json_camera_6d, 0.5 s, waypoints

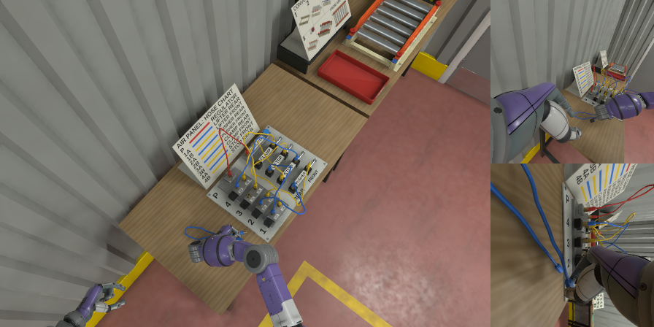R -29 327 1501, 75 40 54, 18 -89 42, 3, tips 15 34 124, 16 58 125, 7 45 63, -10 42 56. L -396 423 1112, 69 20 70, 18 89 -42, 13, tips 15 -27 125, 15 -67 126, 7 -44 74, -10 -40 66. Base. Camera 2370, -2 -43 -90
{"right": {"position": [-0.029, 0.327, 1.501], "rotation": [-0.643, 0.215, 0.735, 0.176, -0.893, 0.415], "gripper": 0.003, "thumb": [0.015, 0.034, 0.124], "index": [0.016, 0.058, 0.125], "middle": [0.007, 0.045, 0.063], "ring": [-0.010, 0.042, 0.056]}, "left": {"position": [-0.396, 0.423, 1.112], "rotation": [0.707, -0.412, -0.575, 0.176, 0.890, -0.421], "gripper": 0.013, "thumb": [0.015, -0.027, 0.125], "index": [0.015, -0.067, 0.126], "middle": [0.007, -0.044, 0.074], "ring": [-0.010, -0.040, 0.066]}, "base": [0.000, 0.000, 0.000]}

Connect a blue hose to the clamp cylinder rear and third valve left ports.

{"right": {"position": [-0.050, 0.303, 1.469], "rotation": [-0.544, 0.421, 0.726, -0.132, -0.897, 0.422], "gripper": 0.000, "thumb": [0.016, 0.050, 0.118], "index": [0.018, 0.044, 0.120], "middle": [0.007, 0.045, 0.063], "ring": [-0.010, 0.042, 0.056]}, "left": {"position": [-0.396, 0.423, 1.112], "rotation": [0.707, -0.412, -0.575, 0.176, 0.890, -0.421], "gripper": 0.013, "thumb": [0.015, -0.027, 0.125], "index": [0.015, -0.067, 0.126], "middle": [0.007, -0.044, 0.073], "ring": [-0.010, -0.040, 0.066]}, "base": [0.000, 0.000, 0.000]}
